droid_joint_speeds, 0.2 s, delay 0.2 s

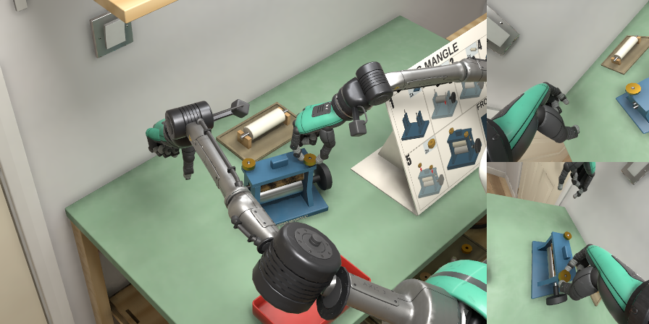R joints 112 27 -84 96 -103 68 -143, 564 39 958, 0 0 -100, 81 59 0, 12, tips 16 28 124, 15 64 125, 7 45 63, -10 43 56, -22 42 51. L joints -36 138 49 71 120 -52 2, 684 276 1012, 0 0 -100, -96 29 0, 32, tips 15 -15 124, 15 -79 125, 6 -44 74, -10 -40 66, -22 -39 60. Torso joints 154. Base. Camera -108 850 1967, 52 -49 -70, -68 -74 1

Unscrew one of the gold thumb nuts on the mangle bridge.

[-0.01, 0.00, -0.01, 0.01, -0.02, -0.01, 0.01, 1.00, 0.000, 0.000, 0.000, 0.000, 0.000, 0.000, 0.000, 0.000, 0.000, 0.000, 0.000, 0.000, 0.000, 0.000, 0.000, 0.00, 0.00, 0.00, 0.00, 0.00, 0.00, 0.00, 0.67, 0.000, 0.000, 0.000, 0.000, 0.000, 0.000, 0.000, 0.000, 0.000, 0.000, 0.000, 0.000, 0.000, 0.000, 0.000, 0.000, 0.000, 0.000, 0.00]
